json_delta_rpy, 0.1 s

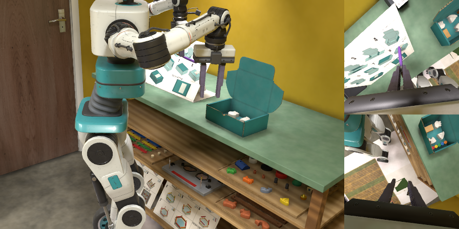R 346 -306 261, 0 9 -100, 100 1 0, 43. L 324 329 230, 8 5 -100, 12 -99 -4, 8. Base. Camera 85 -1538 722, 10 91 -40, 99 -9 4

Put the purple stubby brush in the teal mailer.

{"left": {"position": {"x": 15.0, "y": -23.3, "z": -7.1}, "rotation": {"roll": 0.4, "pitch": -1.8, "yaw": 2.0}, "grip": 0.04}}
